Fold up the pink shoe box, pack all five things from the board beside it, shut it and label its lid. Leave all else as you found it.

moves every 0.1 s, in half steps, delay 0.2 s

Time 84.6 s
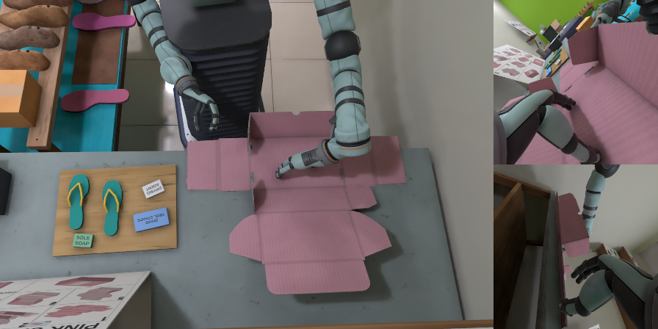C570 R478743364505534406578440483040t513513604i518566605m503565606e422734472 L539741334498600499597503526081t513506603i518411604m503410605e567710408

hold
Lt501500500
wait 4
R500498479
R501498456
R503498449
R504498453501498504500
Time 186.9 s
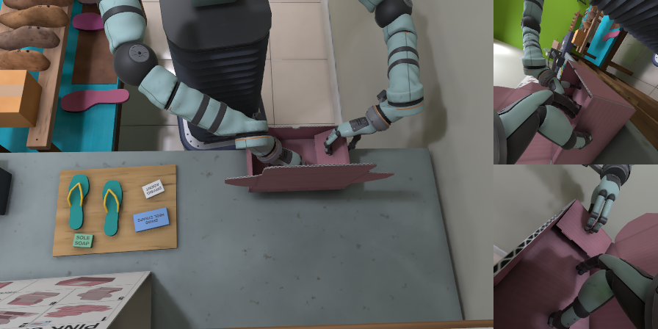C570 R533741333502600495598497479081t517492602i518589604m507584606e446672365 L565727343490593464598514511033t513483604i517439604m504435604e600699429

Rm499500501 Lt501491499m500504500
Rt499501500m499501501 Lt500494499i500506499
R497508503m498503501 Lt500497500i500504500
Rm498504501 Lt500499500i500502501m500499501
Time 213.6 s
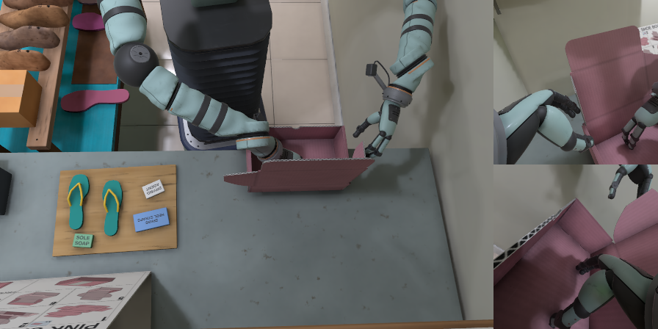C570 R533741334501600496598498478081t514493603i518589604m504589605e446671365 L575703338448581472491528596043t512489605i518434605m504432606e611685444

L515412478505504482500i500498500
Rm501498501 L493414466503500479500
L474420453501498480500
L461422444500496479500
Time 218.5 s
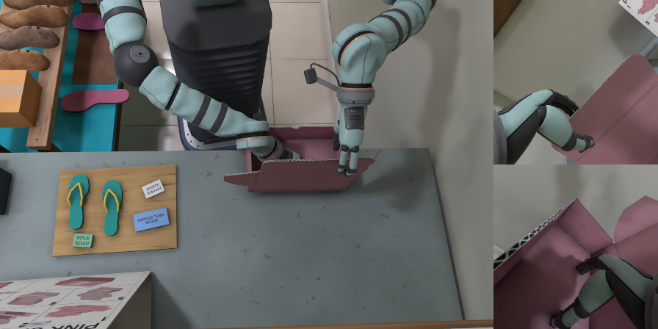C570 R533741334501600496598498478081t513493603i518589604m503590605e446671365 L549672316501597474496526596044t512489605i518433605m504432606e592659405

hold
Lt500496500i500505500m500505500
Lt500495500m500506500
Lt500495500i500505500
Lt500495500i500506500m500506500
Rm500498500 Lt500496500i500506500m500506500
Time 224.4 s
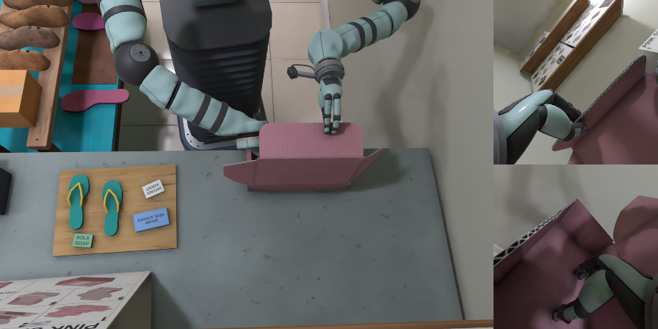C570 R532741334500600496598499479060t513501604i518574605m503572605e446671365 L547682338504550414498586550005t513468604i519451607m505450607e605692432

R491390505507528496500t500504500m500499500 L495482558531510496500t500519501i498479495m498487499
R488388508507528496500t501515499i500491499m500495499e482406500 L496508544536518495500t499520501i498481498m499487500
R473410508506530492500t500501500i500499500m500499500 L497534527539526492500t499520501i499486501m499482500
R456438507508532488500t500499500 L498552513543532491500t500519499i500486502m499482500
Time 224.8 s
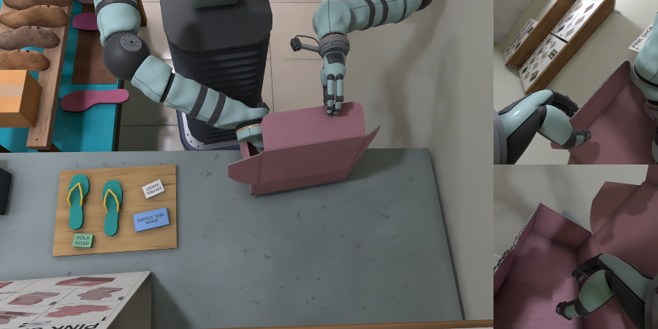C570 R531724334502600500593498462047t513509604i518568605m504568605e442653364 L547679349501567426502574567039t513486604i518432603m504436605e611679437

R440466508507532483500 L494560505543534491500t500516498i501488501m499477498
R429484510505530482500 L491560502543534491500i501493500m499480497
R423492513507530481500 L490560498544534490500t500505499i501497499m500485497
R424494514507532481500 L488560492543534488500
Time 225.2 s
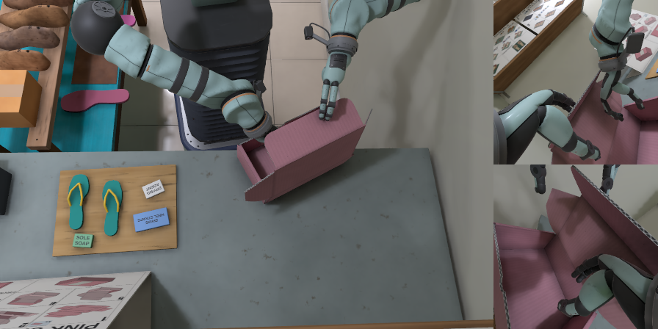C570 R523713335511599502582492443043t513511604i518567605m504567605e434641364 L546689353492585448521553582079t513506604i517413604m503415605e613669440

R425490516505532479500 L482566473540536485500i500503501m501503502
R425490516505532479500 L473564452536536484500m500507503
R427492514507532481500 L468566443532536482500i500498499m500510504
R425496516507532481500 L468568443527532482500m500509502
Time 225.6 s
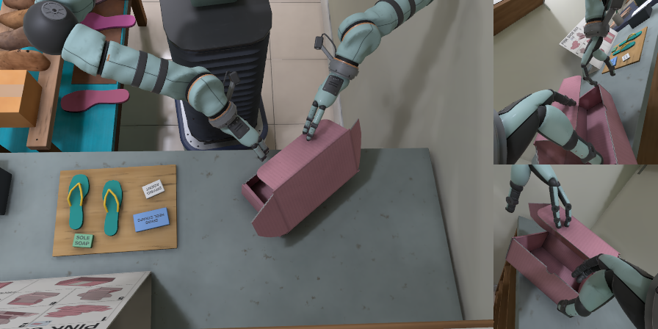C570 R507711338527596502565483425044t513511604i518568605m504567605e412644364 L544703351490597478547524585081t513511603i518413605m504397601e611665432

R427496514505532479500 L475578460516522488500m500507501
R430492509504534478500e430528530 L486590481506510495500m500504501
R440488487501536477500e450522526 L496588493
R449484457500538479500 L500576497
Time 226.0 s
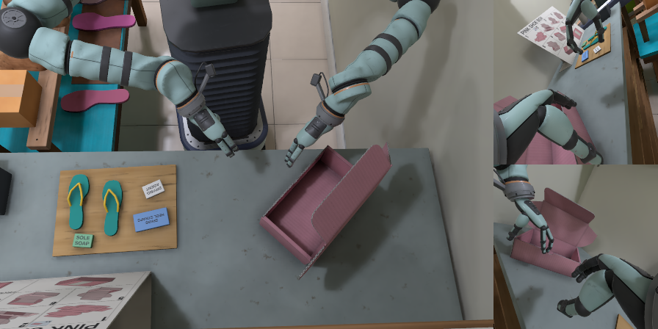C570 R492710340542591497541478411044t513511604i518568605m504567605e393652369 L538720339499600500567501574081t513511603i518414605m504408605e600671414

R457482428497540479500 L500558500
R465482413494540478500 L499538501
R478488442495526486500 L500528503
R491494481497510494500 L500526503
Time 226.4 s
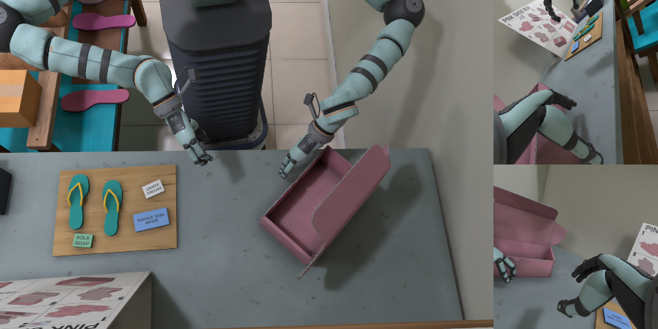C570 R481706331554583483510474404044t513511604i518568605m503567605e384657374 L537737338500600500568500574081t513511603i518414605m504410605e596681413

L500514503
L501508504501500499500
hold
Lm500502501
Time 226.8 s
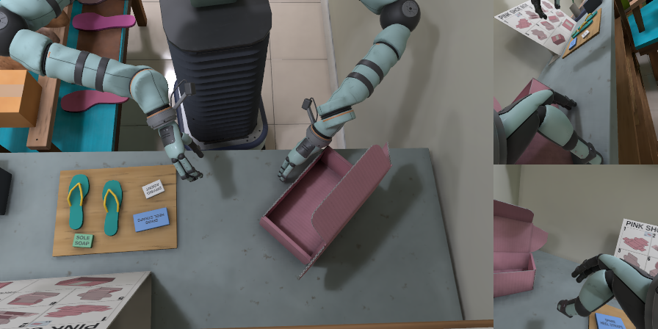C570 R478704323557578475497472404044t513511604i518568605m503567605e384659374 L537742338499600499567501574081t513511603i518414605m503409605e595684413

Li500496499m500502501
R500498500 Li500495498
R501498499
Li500499499
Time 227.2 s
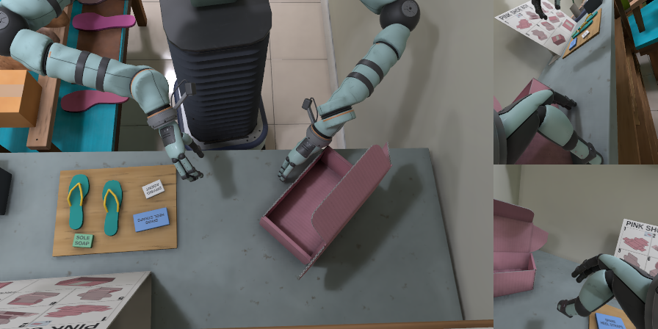C570 R478705323557578475497472404044t513511604i518568605m503567605e384660374 L537742338499600499567502574081t513511603i518412605m503410605e595684413

Li500501500
R501498501
Lm500502501
Lm500502502
L498496504t500495502i500510502m500507501
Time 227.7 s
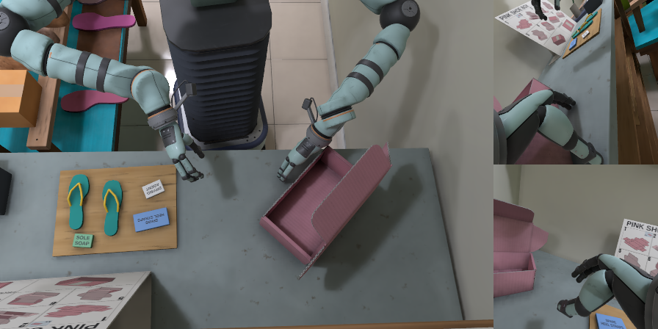C570 R478705323557578475497472404044t513511604i518568605m503567605e384660374 L537742338499600499567502574081t513511603i518411604m503410605e595684413

L498472507t500489502i500516502m500512501
L498442510t500488501i500515501m500512500
L504420513t500489500i500511500m500511500
L509412516t500492500i500509500m500511500
L510408518i500505500m500512500
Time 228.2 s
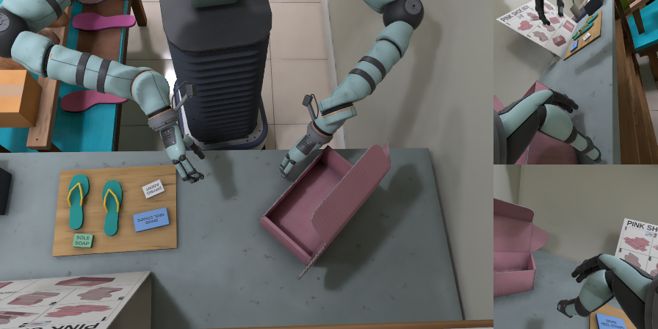C570 R478705322557579475497472404044t513511604i518568605m503567605e384660374 L537736339500600500567500574068t513503605i518425606m503420606e597680413

L518416514499500499500t500497498i500504500m500505500
L531434507496500496500t500493499m500505500
L548456497494498490500t500497500i500505500
L567482488488496484500t501485499i499512498m500508498
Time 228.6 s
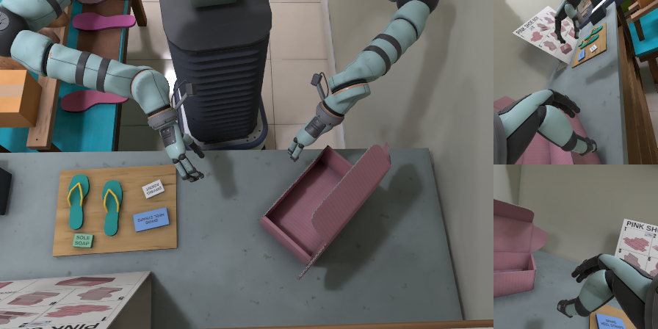C570 R478705322557578475497472404044t513511604i518568605m503567605e384660374 L541716342501600498567500574048t513494605i518433606m503432606e602668417

L579498483484496482500t500497500i500500499m500501500
L585504481483496481500t500498500i500496500m500499500
L570504486485496484500
L534500493
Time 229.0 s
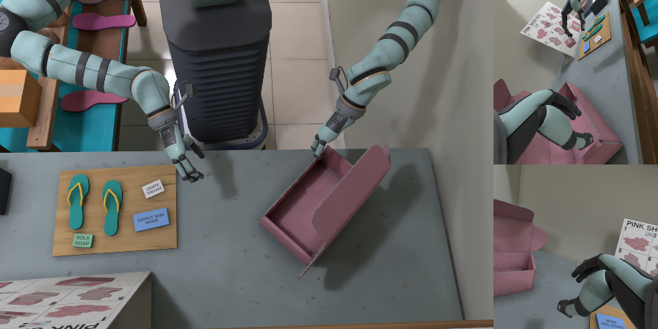C570 R478705322557578475497472404044t513511604i518568605m503567605e384660374 L554713339511599491566500575032t513484604i517441604m503437605e605666421

R499498501 L507498499
hold
hold
hold
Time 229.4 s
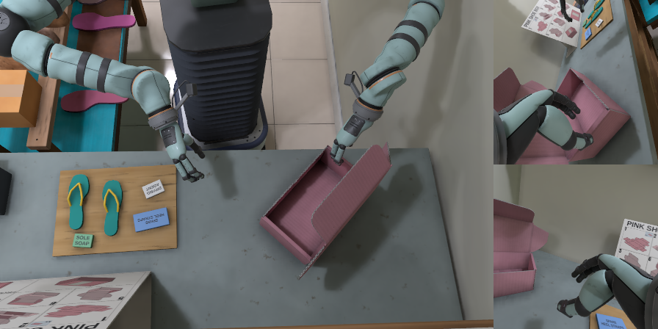C570 R478705322557579475497472404044t513511604i518568605m503567605e384660374 L564713337518597485564500577039t513486605i518435605m503435605e607666424

hold
L498496504
hold
L500496503
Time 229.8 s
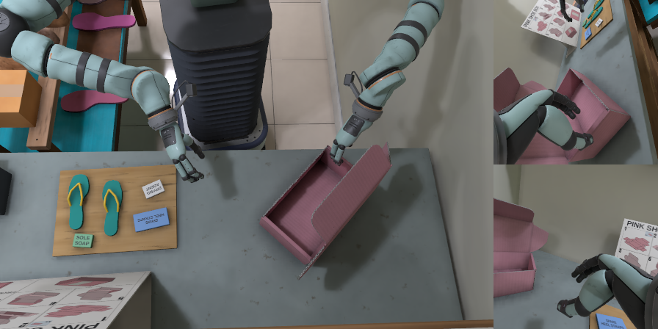C570 R478705322557579475497472404044t513511604i518568605m503567605e384660374 L564713337518597485564500577039t513486605i518435605m503435605e607666424

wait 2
L500518500
L501540499
L501550499
L501550499
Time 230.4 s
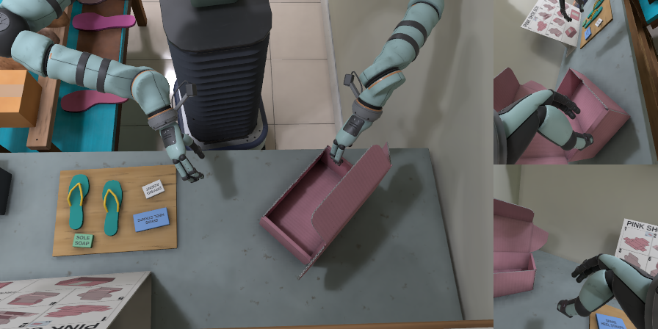C570 R478705322557579475497472404044t513511604i518568605m503567605e384660374 L564716336518597485564500577039t513486605i518435605m503435605e607668424

L503550500
L501546501
L501526501
hold
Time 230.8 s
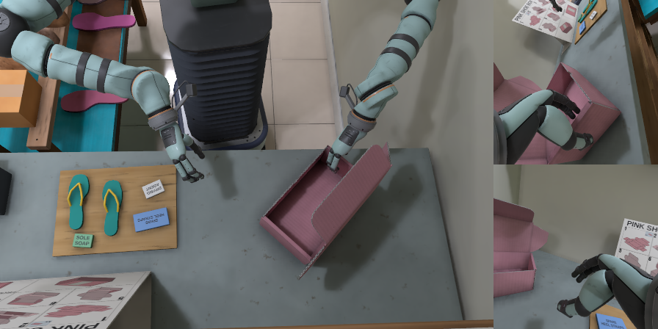C570 R478705322557579475497472404044t513511604i518568605m503567605e384660374 L564727336518597485564500576039t513486605i518435605m503435605e606673424

L499498501
hold
Lt500497500i500503500m500503500
Lt500495500i500505500m500505500
Lm500505500
Lt500495500i500505500m500505500
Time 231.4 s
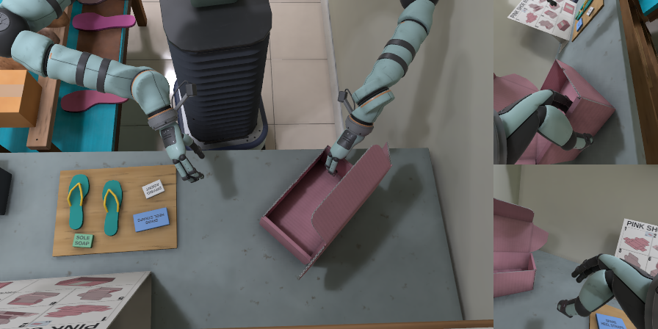C570 R478705322557579475497472404044t513511604i518568605m503567605e384660374 L565731336518597485564500577038t513486605i518435605m503435605e605675424

Lt500496500i500505500m500505500
Lt500496500i500505500m500505500
Lt499495500i500505500m500505500
Lt499495500i500505500m500505500
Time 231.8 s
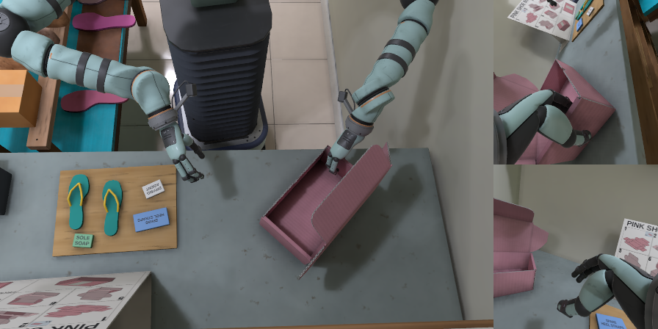C570 R478705322557579475497472404044t513511604i518568605m503567605e384660374 L565731336518597485564500577026t513480605i518441605m503442605e605675424

Lt500495500i500505500m500505500
Lt500495500i500505500m500505500
Lt500495500i500505500m500505500
Lt500495500i500505500m500505500
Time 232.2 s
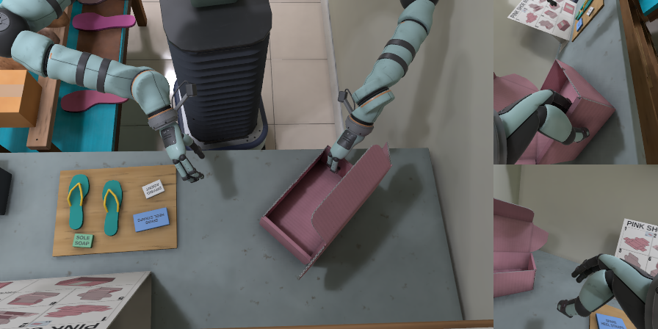C570 R478705322557579475497472404044t513511604i518568605m503567605e384660374 L565731336518597485564500577015t513475605i518447605m503448605e605675424

Lt500495500i500505500m500500499
Lt501494498i500504499m500502499
Lt502483493i499510495m500506497
Lt503473487i499516492m501510496
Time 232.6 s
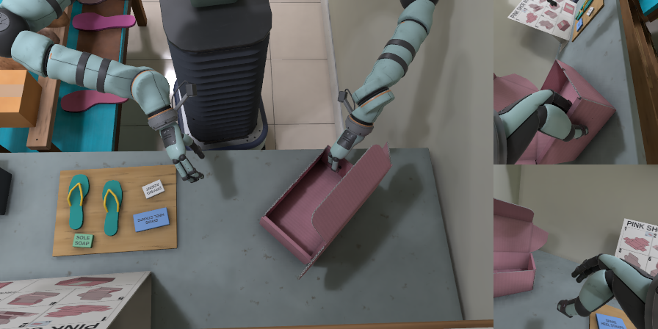C570 R478705322557579475497472404044t513511604i518568605m503567605e384660374 L565731336518597485564500577007t513471605i518452606m503451605e605675424

Lt503471486i499518491m501510495
Li498518491m501511495
hold
Lt504473486
hold
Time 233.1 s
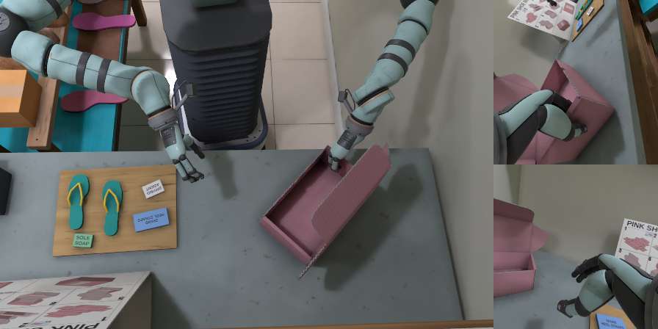C570 R478705322557579475497472404044t513511604i518568605m503567605e384660374 L565731336518597485564500577004t512469604i517453605m504452605e605675424

L499496501499502499500e499494496
L499496499499512499500
L499496493500522500500
L498496491500526500500
L498496491500528500500
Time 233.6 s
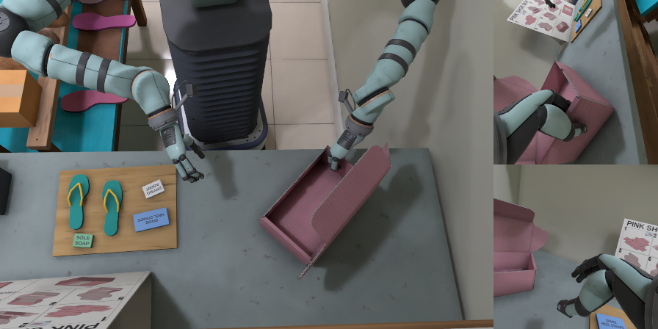C570 R478705322557579475497472404044t513511604i518568605m503567605e384660374 L565731335518597483569500572003t513469604i517453605m504453605e605675423

L499496493500530500500
L497498494499530501500
L496496493499528501500
L496496493500528500500
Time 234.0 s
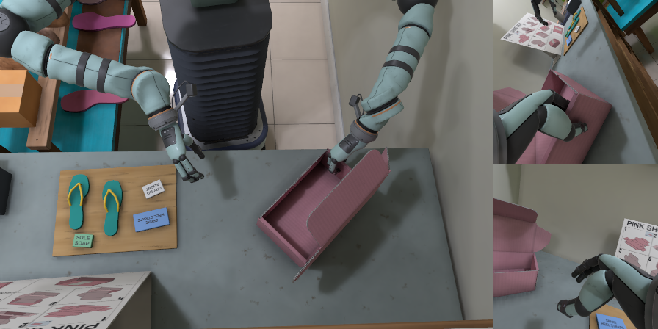C570 R478705322557579475497472404044t513511604i518568605m503567605e384660374 L564731333514597480582500558003t515468604i517452605m504454605e603676421

L498496491500528500500t500474487i499520490m500508496
L498498491500528500500
L498496491499528499500
L497496494499528499500t498474487m500507496
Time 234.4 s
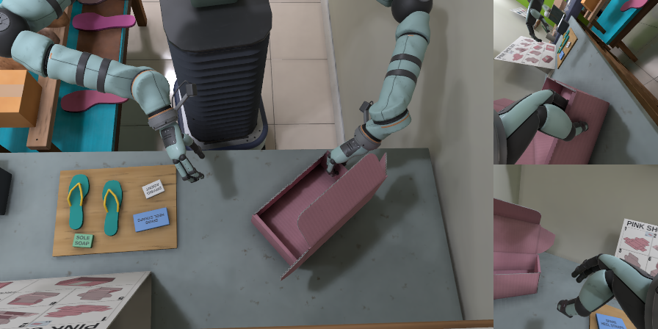C570 R478705322557579475497472404044t513511604i518568605m503567605e384660374 L564731330508597477593501536002t516468604i518451605m504454605e599680416

L499496493501528499500
L499496493501526499500
L497496497500516500500
L497496500
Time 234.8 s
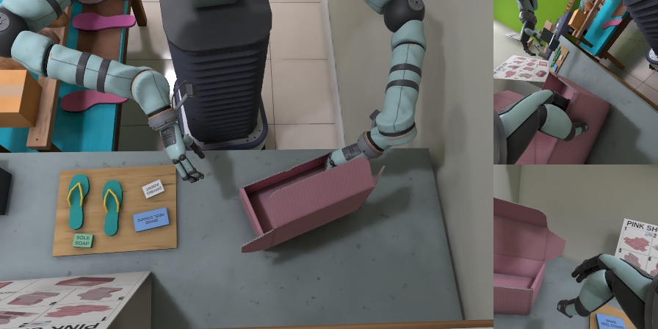C570 R478705322557579475497472404044t513511604i518568605m503567605e384660374 L564731328504597476598500518003t515468604i519452605m503454605e595681412

hold
hold
L500496503500510500500
L500498503500520500500
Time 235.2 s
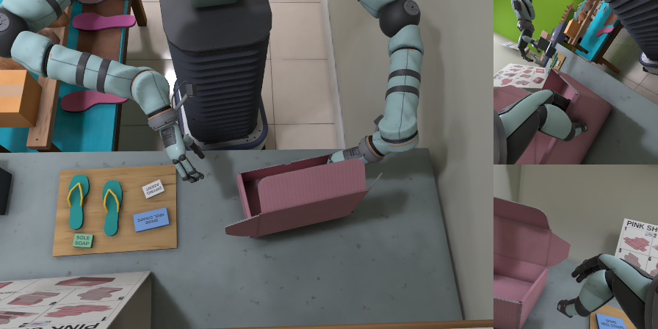C570 R478705322557579475497472404044t513511604i518568605m503567605e384660374 L563731328502597476599500511003t514468604i519452605m503453605e593681410

L500498503499522499500
L500496503499520499500
L500496503500512500500
hold
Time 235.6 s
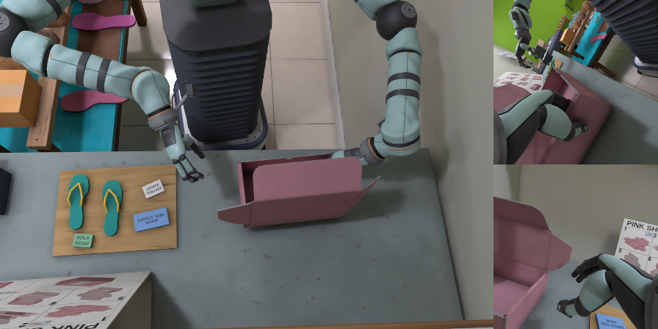C570 R478705322557579475497472404044t513511604i518568605m503567605e384660374 L563731328499597476600500498003t514468604i519452605m503453605e590681407

hold
R487496477500502500500 Lt500480492i498515494m501507497
R476496452500506500500 Lt500493498i499505498m500503499
R473496443500506500500e507492496 Lt500501500i500499500m500499500
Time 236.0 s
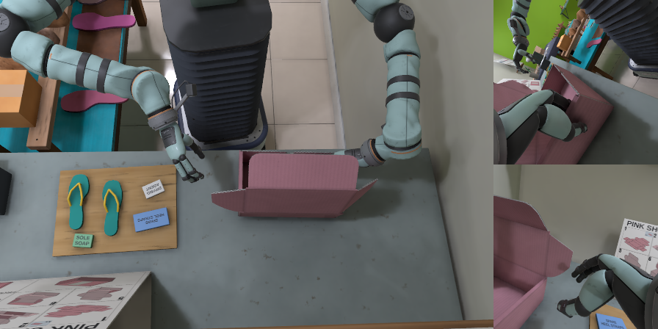C570 R478705322557579475497472404044t513511604i518568605m503567605e384660374 L563731328498597476600501494003t514468604i519452605m503453605e590681406

R476496446500506500500e509492495 L499492501i499498500
R485496468e509498495 L498464504t500501500i500498500m500498500
L497434508t500501500i500498500m500498500
L492428509503494500500t500505500i500495500m500494500
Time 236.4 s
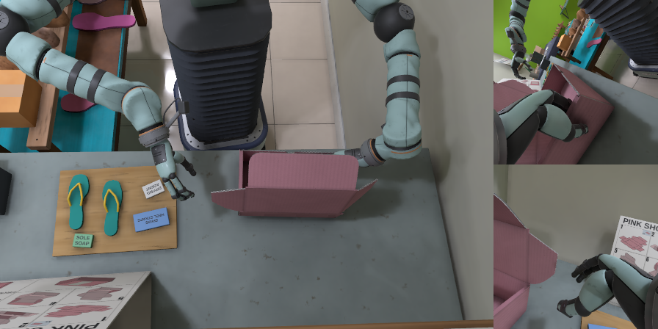C570 R473705310556579473493472404044t513511604i518568605m503567605e384658374 L563730327498597476600500494007t514471605i520451605m503451605e590681406

L487436506504488502500t499511500i499489500m500489500
R499496501 L473456503508474503500t499515500i499485500m500487500e508472503
L459472502511460503500t499514500i499488500m500487500
L453484502512452505500i499493500
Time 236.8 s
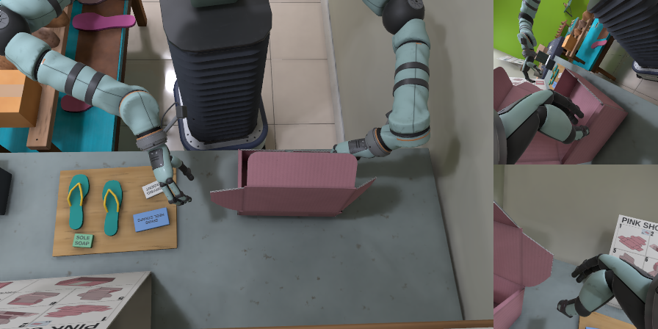C570 R472705309555579473493472404044t513511604i518568605m503567605e384658374 L561716328499597478600501502023t513478605i519442605m503443606e594673408

L453488502514448506500
L452488500514446506500
L452488500514446506500
L450490501514446506500
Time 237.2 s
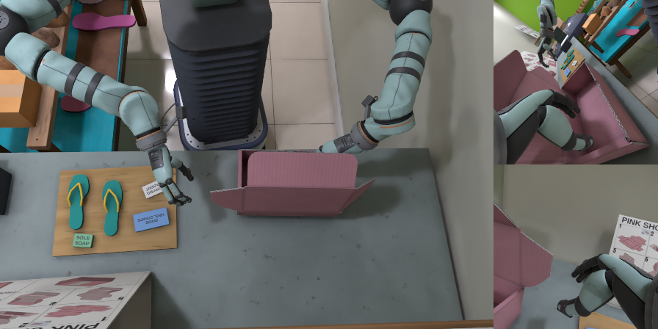C570 R472705309555579473493472404044t513511604i518568605m503567605e384658374 L552713328502599487594502533043t512489605i518433605m503432606e595670409

L453490502514452506500
L472492501508470506500
hold
hold
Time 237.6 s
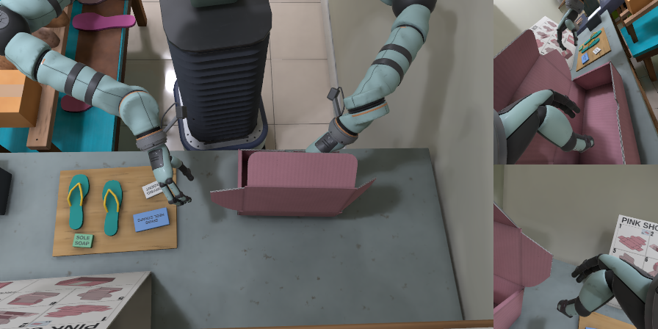C570 R472705309555579473493472404044t513511604i518568605m503567605e384658374 L541711328500600500572500569044t512489605i518433605m503432606e594664407

hold
hold
hold
R500496506
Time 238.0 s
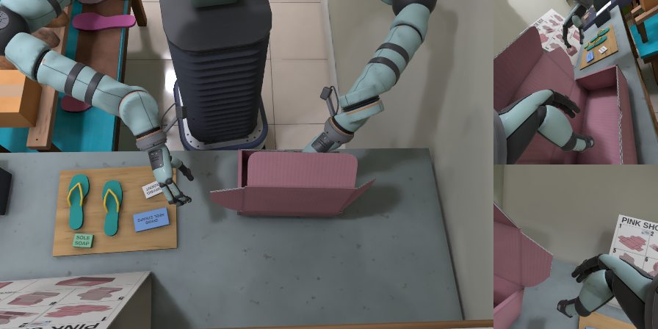C570 R472705309555579473493472404044t513511604i518568605m503567605e384658374 L541711328499600500571501571044t512489605i518433606m503432606e594664407

hold
hold
hold
L474528486t500505500i500495500m500496500
L452558470501500499500t500510500i500489500m500490500
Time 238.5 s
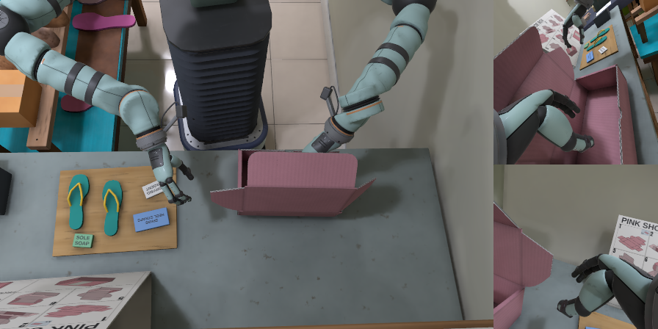C570 R472705309555579473493472404044t513511604i518568605m503567605e384658374 L541711328499600500571501571044t512489605i518433606m503432606e594664407

L458578471t500515500i500485500m500485500
L474588483t500517499i500486500m500483500
L489580494i500490499m500487499
L497564500i500493498e482534495
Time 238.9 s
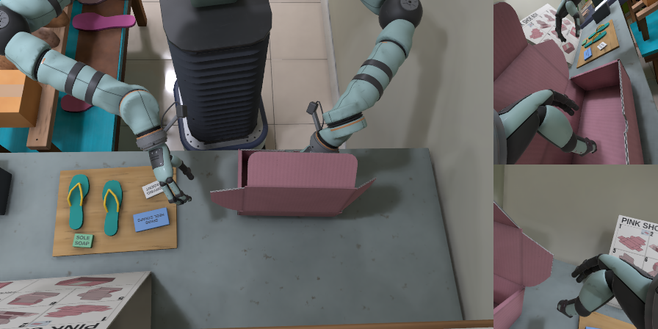C570 R472705309555579473493472404044t513511604i518568605m503567605e384658374 L534722323500600501571499571063t512498605i518423606m503423606e587671401

L500546500
R506498500 L499532501
R536498492 L499526501i500499500
R566500487 L499524501
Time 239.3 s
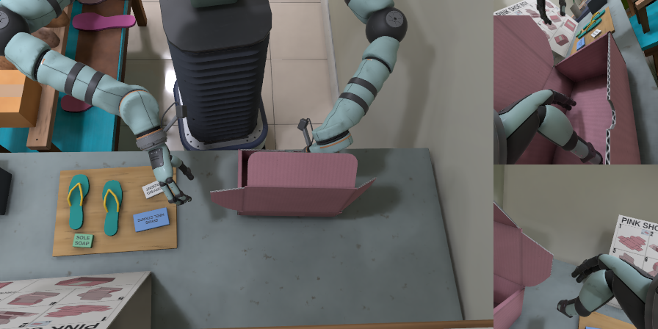C570 R472705309555579473493472404044t513511604i518568605m503567605e384658374 L532738322500600501571499571081t512510603i518412604m503410605e583679400

R574508490e564518467 L503516500
R564518499e555520475 Lm500499501
R541520519e533520486 L503512503t500501500
R523516541 Lt500501500m500500502
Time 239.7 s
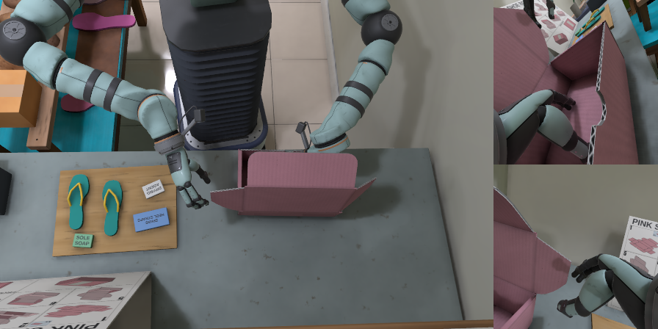C570 R484706307556579473493472404044t513511604i518568605m503567605e394661368 L532741321499600499571501571081t512510603i518410604m504411604e582681400

R521510554 Lm499500502
R530508554i500499500 Lm499500502
R540504545 Lm499499502
R549500534i501496500
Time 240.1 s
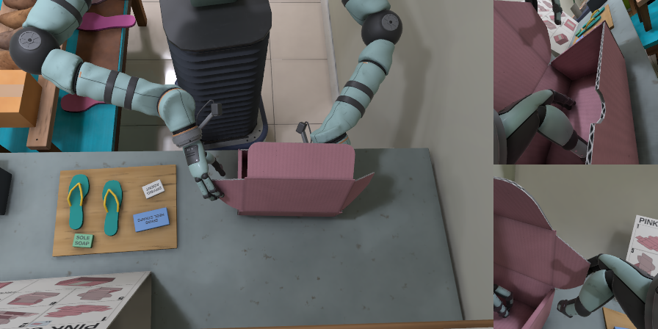C570 R491709315555579472493472404045t513511604i518569605m503568605e398665367 L532741321499600498571502571081t513510603i518411604m504411604e582682401

R553500523500498500500e542506487
R547498517i502491500 L503514503504500496500m500495501
R506490510i503490500 Lm502491501
R463480509501496501500i503489500 Lm502489500
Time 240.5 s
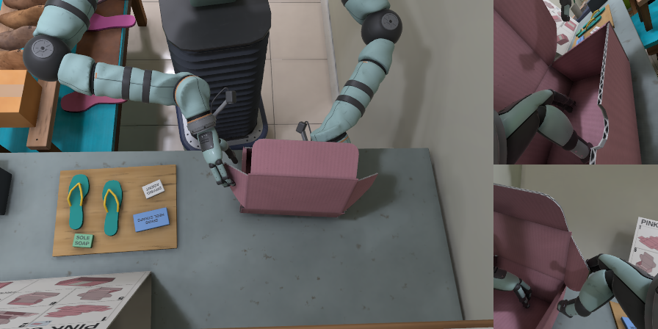C570 R499710322555578471491471405048t513511604i515574605m503568605e406668364 L532741321499600498570502571081t512511603i518411604m502417606e583682401

R440476511504496510500i503489500 Lm502488500
R433478512509498519500i502491500e451446517 Lm501488499
R434478513514500525500i502495500e468436515 Lm501488499
R438476512515500529500i501498500e474436515
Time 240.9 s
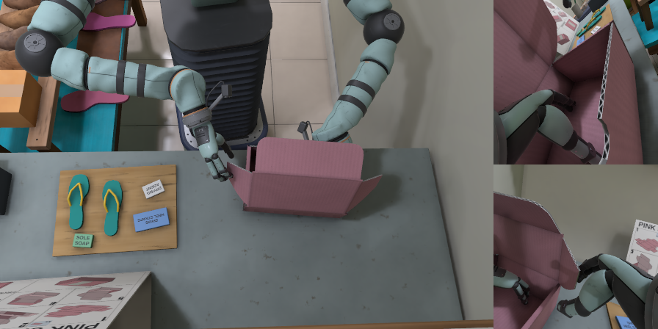C570 R493707324553580473494472404044t513511604i518566605m503568605e398664367 L533741321499600497570503571081t512511603i518411604m504415606e583681401

R441476512515500532500i499505500e479438516 Lm501492499
R448478514515500529500i499506500
R465484509510500520500i499505500 L497512503m500497500
Lt501499500m500498500
